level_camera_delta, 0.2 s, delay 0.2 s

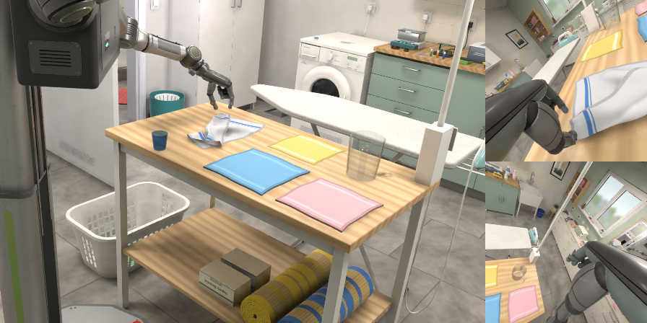R 243 -79 1460, 0 100 0, 100 0 7, 114, tips 18 -13 147, 25 124 148, 5 125 149, -15 125 145, -33 123 122. L -33 707 2158, 17 99 -1, -99 17 3, 25, tips 17 -26 147, 18 -86 150, 8 -52 86, -11 -48 78, -25 -46 69. Camera 1618, 3 41 91, 100 -7 0

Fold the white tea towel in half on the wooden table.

R500500500 L511501492500497507499t501500501i500501500m500500503r500500501l500499501
